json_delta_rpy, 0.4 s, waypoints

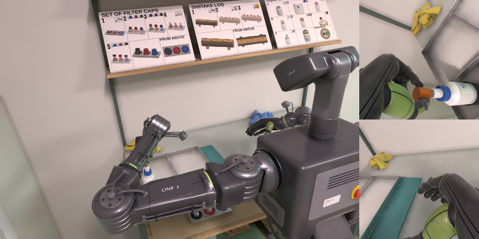R 432 -88 163, -1 79 -61, 100 1 0, 83, tips 15 -3 124, 21 95 125, 4 96 125, -12 97 121, -27 95 107. L 398 429 196, 2 37 -93, -100 5 0, 7, tips 16 -32 124, 15 -64 125, 7 -45 63, -10 -43 56, -22 -42 51. Base. Camera -378 480 699, 88 -23 -41, -29 -95 -9

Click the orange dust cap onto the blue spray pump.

{"right": {"position": {"x": 0.3, "y": -0.3, "z": -0.1}, "rotation": {"roll": 0.1, "pitch": 0.0, "yaw": 0.1}, "thumb": {"thumb_x": 0.1, "thumb_y": 0.0, "thumb_z": 0.0}, "index": {"index_x": -0.1, "index_y": -0.5, "index_z": 0.0}, "middle": {"middle_x": 0.0, "middle_y": 0.2, "middle_z": 0.0}, "ring": {"ring_x": 0.0, "ring_y": 0.2, "ring_z": 0.0}, "little": {"little_x": -0.4, "little_y": 1.6, "little_z": -0.5}}, "left": {"position": {"x": 0.3, "y": -5.3, "z": -1.3}, "grip": 0.00, "thumb": {"thumb_x": 1.6, "thumb_y": -20.5, "thumb_z": -7.8}, "index": {"index_x": 4.0, "index_y": 21.0, "index_z": -7.2}, "middle": {"middle_x": -0.1, "middle_y": 1.0, "middle_z": 1.4}, "ring": {"ring_x": -0.1, "ring_y": 0.2, "ring_z": -0.1}, "little": {"little_x": 0.6, "little_y": 0.4, "little_z": 0.0}}, "base": {"forward": 0.0, "left": -0.1, "turn_left": 0.0}}
